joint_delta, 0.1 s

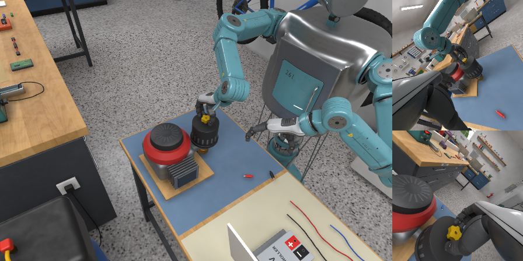R joints 107 -2 -109 63 90 -111 151, 531 -83 207, 0 -1 -100, -1 -100 1, 42, tips 14 17 125, 22 75 126, 4 74 125. L joints 57 47 -33 121 75 -81 3, 461 161 253, 6 -8 -99, -59 80 -11, 96, tips 15 21 118, 21 -115 119, 4 -116 120. Torso joints 311. Base. Camera 965 438 846, -42 -55 -72, -82 57 4

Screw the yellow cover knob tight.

R500500500500500501499501t501501500i500501500m500502500 Lt500499500i500500499m500500500 B500500500
